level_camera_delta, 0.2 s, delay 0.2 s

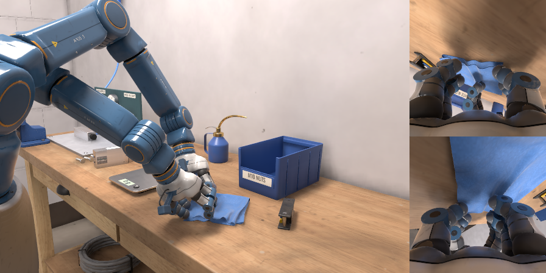R -25 353 810, 24 85 -48, 94 -33 -10, 30, tips 0 -27 116, 15 25 118, -15 26 118. L -24 350 743, 47 83 29, -86 36 37, 45, tips 0 34 116, 15 -33 117, -15 -34 117. Camera 385, 0 23 97, 100 0 0

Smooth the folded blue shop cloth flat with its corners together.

R500500500500500500501i500499500m500500500 L495501502500500500501t500502500i500500500m500501501
